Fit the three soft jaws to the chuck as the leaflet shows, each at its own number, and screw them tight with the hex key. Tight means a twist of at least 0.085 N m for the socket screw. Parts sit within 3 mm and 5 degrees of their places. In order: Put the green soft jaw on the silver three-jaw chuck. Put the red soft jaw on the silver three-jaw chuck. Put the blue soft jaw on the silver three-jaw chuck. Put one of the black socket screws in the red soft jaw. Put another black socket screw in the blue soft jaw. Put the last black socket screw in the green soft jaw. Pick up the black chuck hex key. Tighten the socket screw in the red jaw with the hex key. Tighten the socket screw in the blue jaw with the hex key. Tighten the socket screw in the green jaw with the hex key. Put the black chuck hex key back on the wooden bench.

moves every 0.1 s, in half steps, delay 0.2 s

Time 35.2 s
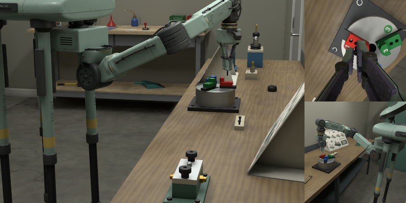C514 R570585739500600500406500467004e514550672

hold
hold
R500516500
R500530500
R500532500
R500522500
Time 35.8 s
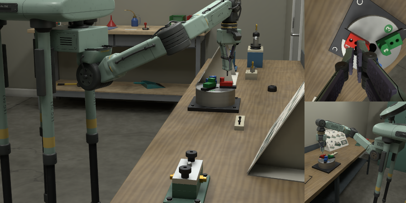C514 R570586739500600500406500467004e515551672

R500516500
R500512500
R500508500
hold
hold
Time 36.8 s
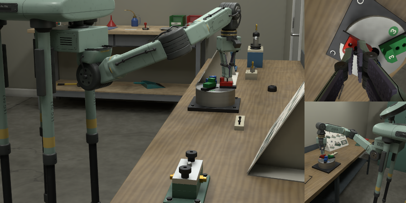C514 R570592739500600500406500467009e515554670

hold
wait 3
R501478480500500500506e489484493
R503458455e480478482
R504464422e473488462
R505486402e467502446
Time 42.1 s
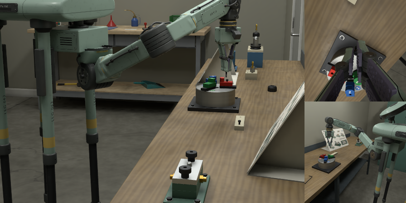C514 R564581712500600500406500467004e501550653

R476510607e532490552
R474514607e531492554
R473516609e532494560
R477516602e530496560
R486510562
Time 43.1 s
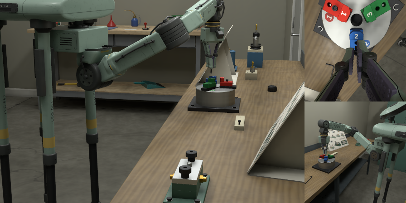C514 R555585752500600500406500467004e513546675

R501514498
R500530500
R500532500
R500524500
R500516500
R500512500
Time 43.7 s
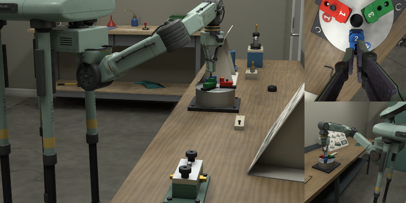C514 R555589752500600500406500467004e514548674

hold
hold
hold
R500500500500500500512
hold
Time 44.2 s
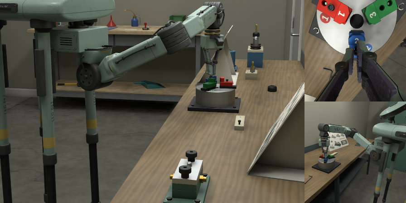C514 R555592752500600500406500467004e515550673

hold
hold
hold
hold
hold
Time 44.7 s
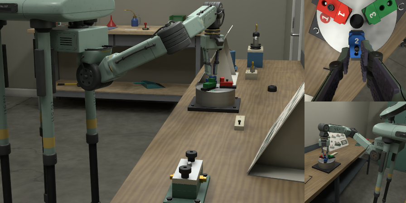C514 R555592752500600500406500467018e515550673

hold
R504478478500500500506e488488489
R508460453e479482476
R514466423e472492456
R517488403e468506442
R520500392e465514435
R521500388e464514439
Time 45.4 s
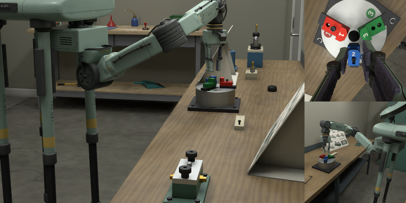C514 R557586737500600500406500467024e509548664

R521498388e463514443
R519500389e464514449
R519502389e465514453
R521504390e468516458
R521512390e469518461
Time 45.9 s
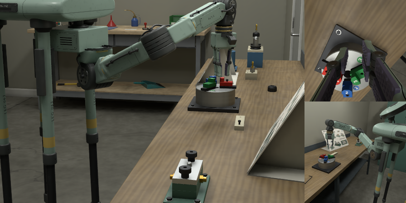C514 R562586711500600500406500467024e501552652

R520520392e470520463
R517534395e474524466
R518546399e476532467
R517558405e477534469
R515566411
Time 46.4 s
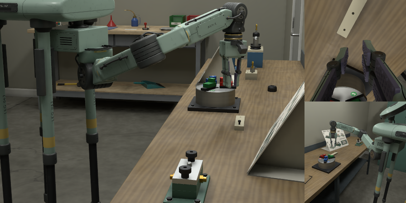C514 R568593680500600500406500467024e492559640

R514570415
R514564423
R509540451
R503516480
R502500501
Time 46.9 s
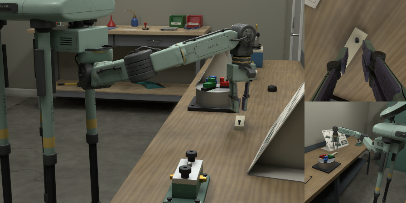C514 R571608660500600500406500467024e488568634

hold
hold
hold
R500518500e499502498
R500534500
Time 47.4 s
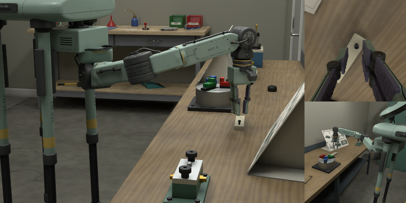C514 R572609659500600500406500467024e488569633

R500536500
R500528500
hold
hold
R500500500
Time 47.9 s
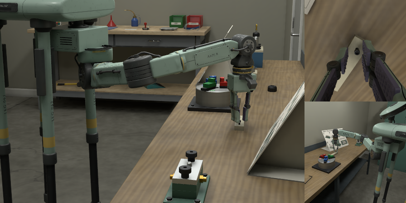C514 R572616660500600500406500467024e487572632

R500500500500500500476
hold
hold
hold
hold
hold
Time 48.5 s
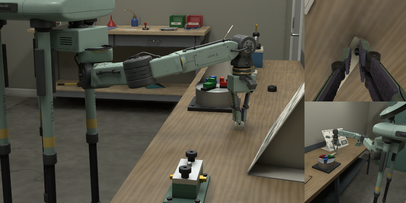C514 R572616660500600500406500467009e487572632

hold
hold
hold
hold
R500470500
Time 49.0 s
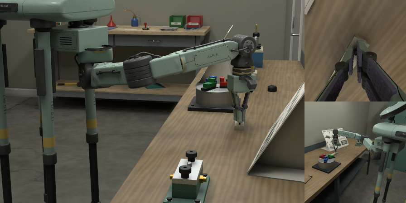C514 R572616659500600500406500467004e487572632

R499438504e505464512
R496420515e508454517
R492420531e508460517
R487422548e509458519
R481426563e511460521
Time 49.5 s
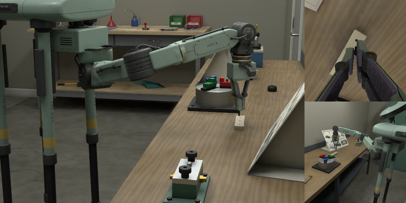C514 R571603662500600500406500467004e487566634

R478430575e512458526
R479438579e514462526
R475448587e516466527
R474460592e518472527
R472478598e520478528
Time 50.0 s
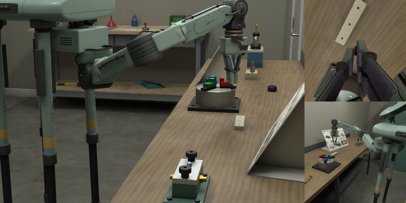C514 R566585680501600499406500467004e490556640

R472490600e522484526
R472500600e524486527
R473504603e527486532
R474510601e528488534
R471514602e530490537
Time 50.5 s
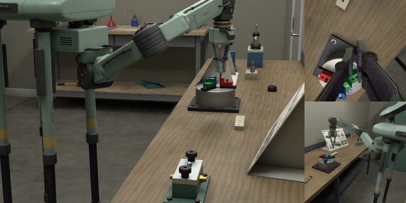C514 R558581708500600499406500467004e496549649

R472516600e529490539
R474516590e529492539
R483512556e520498526
R494504523e508500510
hold
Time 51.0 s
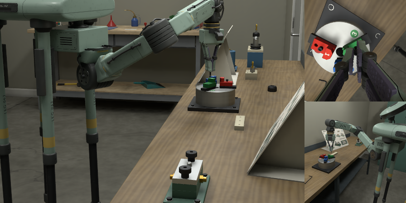C514 R551585731500600499406500467004e503547657

hold
hold
hold
R501516498
R501530498
R501532498
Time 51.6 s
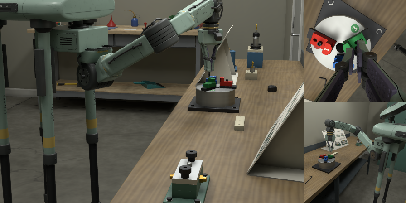C514 R551585732500600500406500467004e504547659

R501524498
R500518500
R500512500
R500506500
R500502500
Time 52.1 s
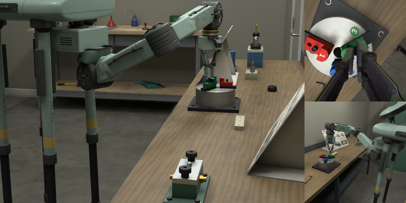C514 R551591732500600500406500467004e505550657

hold
hold
R500500500499500502512
hold
hold
hold
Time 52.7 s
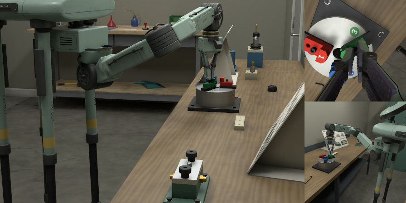C514 R551592732499600499406499467008e505551657

hold
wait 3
R504478518503502497504e499482512
R509460537504504493500
R514466566505508489500e524490542
R520486588506510485500e542512552
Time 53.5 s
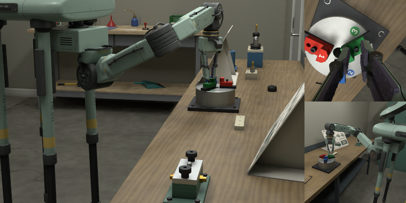C514 R552591733500600500405500468019e505549658

R524498597505512487500e543508563
R523500601507512489500e545510572
R522500599506512493500e546518576
R523502601505512495500e540514583
R524508597504512499500e532506585
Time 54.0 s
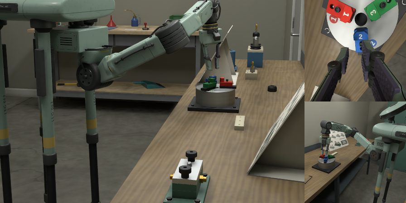C514 R557586755511599504403511477022e514549673

R522516597503512503500e525504587
R521532592501512504500
R520546588498512506500
R518560581497510510500
R514568572495510511500
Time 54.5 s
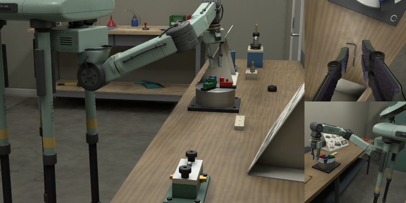C514 R562590780510599506401511488022e523552696

R515574568495510511500e511536586
R514572564494508509500e503534582
R510546540497504505500
hold
hold
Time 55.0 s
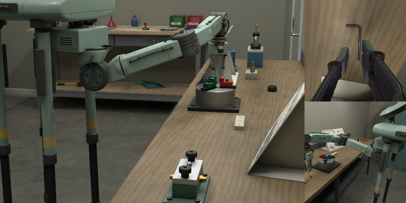C514 R566607800500600500400500496022e526561720

hold
R494514492
R488526484
R485532479
R484532481500500500492
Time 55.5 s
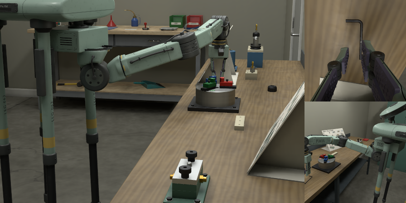C514 R566610801500600500400500497022e527563721

R490540489
R497550495e505518487
R500544500
R500526500
R499510502
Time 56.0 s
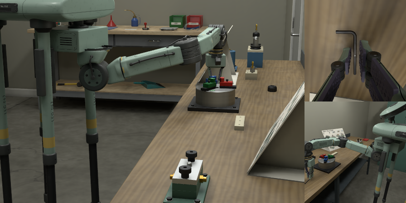C514 R563620797500600500400500497014e529567714

R500508500
R500508500500500500500
hold
R500508500500500500493
hold
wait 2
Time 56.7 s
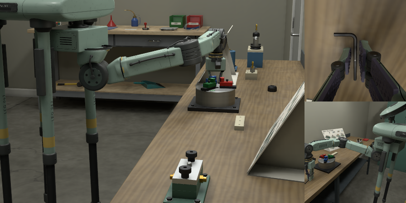C514 R563622797500600500400500497013e529568714

hold
hold
R502476499
R501444496
R500420484503498497500e490458485
R498416467504496493500e489452464
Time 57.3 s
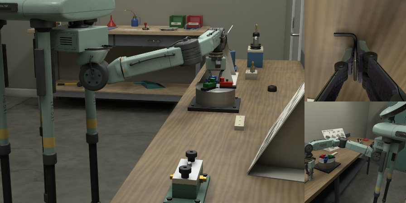C514 R564620797500600500400500497006e529568714

R501418449504494491500e486454443
R502422438505492489500e485460432
R502426430505492489500e481464425
R501432424505492489500e479468424
R501444418502490492500e477476424
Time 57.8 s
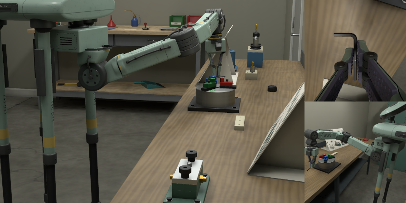C514 R564598786508600504401508492006e526557703

R502454407500488494500e474484419
R501472401497488495500e474494419
R502488399496488499500e473502421
R500500399495488503500e472508424
R500506399495488505500e473512431
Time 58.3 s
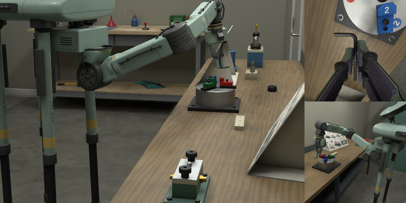C514 R564586762515599507403516482006e519551681

R499510394494488509500e475516438
R500516397493488513500e477520444
R500520397492488516500e479520453
R498520406493490519500e481518462
R500512438495494513500
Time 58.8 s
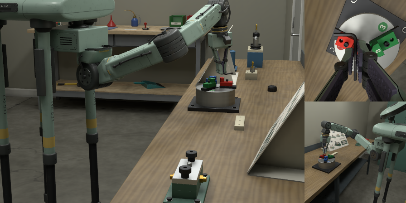C514 R564589732506600502405506470006e511556661

R500504477
hold
hold
R499522502
R501544502
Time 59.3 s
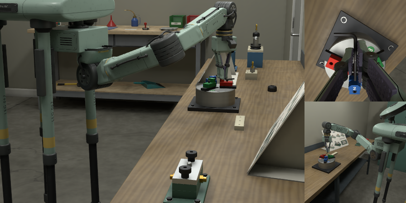C514 R563591724500600500406500467006e509558657

R502554501
R500548500
R500534500
R500522500e499506496
hold
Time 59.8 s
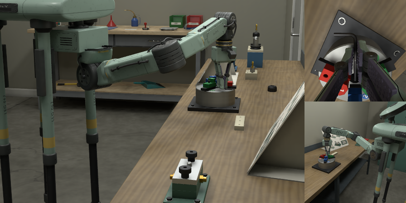C514 R564602724500600500406500467006e510563656

hold
R500504500
hold
R500502500500498500514
R500500500
R501496498
R505496483
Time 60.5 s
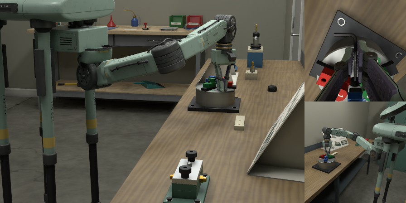C514 R564603724500600500406500467006e510564655

R511498468
R515500458
R515500460
R509506473
R504512491
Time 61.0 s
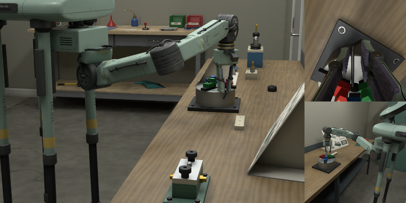C514 R566603719500600500406500467020e508565653

R501516498
R500516500e499500498
R500510500500502500500
hold
hold
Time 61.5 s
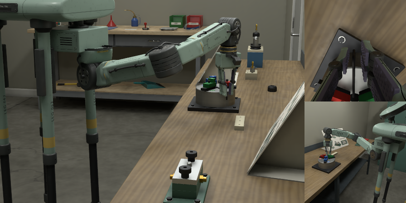C514 R567606715500600500406500467020e507566651

R500500500500500500480
hold
hold
hold
hold
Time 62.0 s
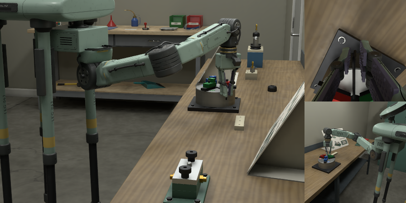C514 R567606715500600500406500467012e507566651

hold
hold
hold
hold
hold
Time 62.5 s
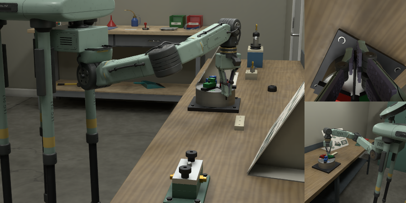C514 R567606715500600500406500467004e507566651

R500462500
R500426500
R499406502e499454520
R499410504500494500500e500452525
R503434519500464500500e510468532
R507458537500430500500e521482539
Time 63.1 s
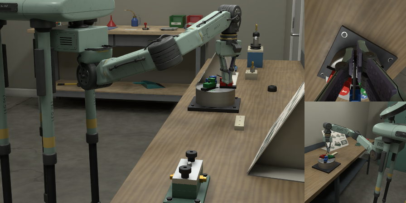C514 R567591715500600500406500467004e507560653

R510482550498408499500e520480541
R509494554498400499500e523490539
R509500554500398500500e529508539
R509502554502396501500e531516539
R511502553502398501500e520496541
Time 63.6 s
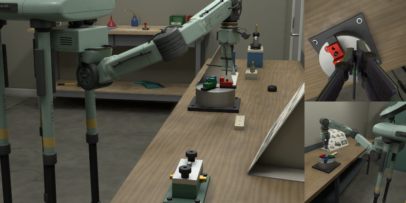C514 R568583726500600499449499414004e511554663

R509500552500402500500e515490539
R504498532501440498500e508494523
R501500513501476498500
hold
R501500498
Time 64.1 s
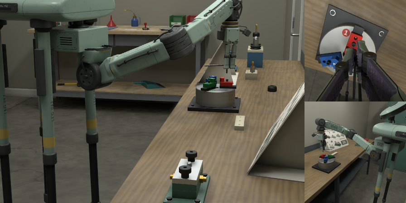C514 R570583738500600500521500402004e517554673

R500502500500504500500
R502512501500524500500
R502520501500548500500
R502526501500558500500e498500493
R501524502500552500500e497498495
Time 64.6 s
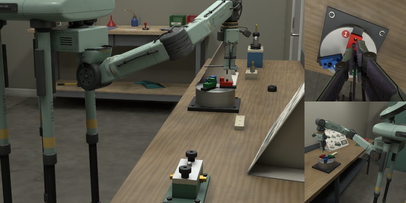C514 R571585738500600500510500400004e517555672

R502518501500532500500e497500495
R500512500
R500510500
R500510500
hold
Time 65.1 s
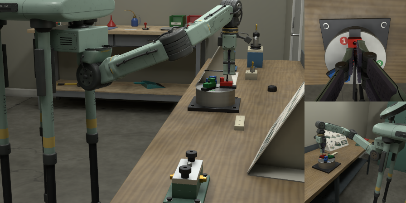C514 R571590738500600500479500402004e516556671

hold
R499504498502548501500e493492494
R497504495502596501500
R497504495500618500500e485474494
R495504495499616502500
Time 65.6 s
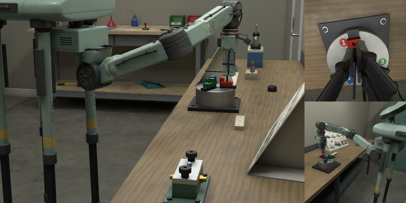C514 R571590737501600501448501415004e515554670

R495504497499618502500e484470498
R495504497499622502500e492488498
R494504498498620501500
R494504500500620500500e501502498
R493504502500618500500
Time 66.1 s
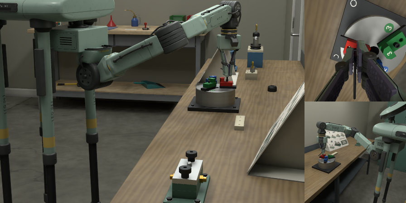C514 R569591737500600501400500494004e512549669

R495504503500620500500e498498499
R495504505499620502500e503504503
R497504505499618502500
R498504506500618500500e506508502
R498504506500618500500
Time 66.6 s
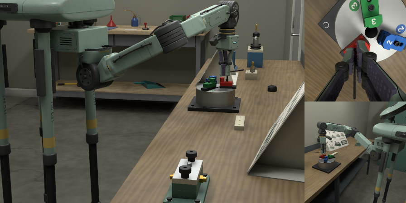C514 R568591737500600500448500586004e512549669

R500504506502618501500e505504503
R503504505502620501500
R503504505500620500500e505504505
R505504505499620502500
R505504503499620502500e504502507
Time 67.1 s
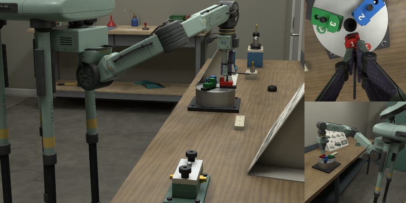C514 R568591739500600500550500587004e512549670

R506504502500620500500e505504503
R506504502500620500500
R506502500500612500500
R504494499500570500500
R502486501500520500500
